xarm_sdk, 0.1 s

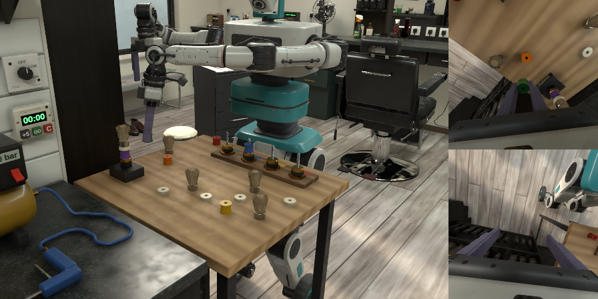R 256 -422 180, 0 0 -100, 0 100 0, 128. L 535 -144 88, 14 -13 -98, 70 71 0, 30. Base. Camera 1379 803 542, -74 -56 -37, -61 80 0
right.set_servo_cartesian([256.0, -421.9, 180.4, 180.0, 0.0, 180.0])
right.set_gripper_position(850)
left.set_servo_cartesian([535.5, -143.6, 88.5, 179.8, 10.9, 135.3])
left.set_gripper_position(202)
base.move(0.0, 0.0, 0.0)

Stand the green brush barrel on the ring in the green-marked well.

right.set_servo_cartesian([255.9, -421.7, 180.2, 180.0, 0.0, 180.0])
left.set_servo_cartesian([517.3, -124.8, 118.5, 179.8, 10.9, 137.3])
left.set_gripper_position(9)
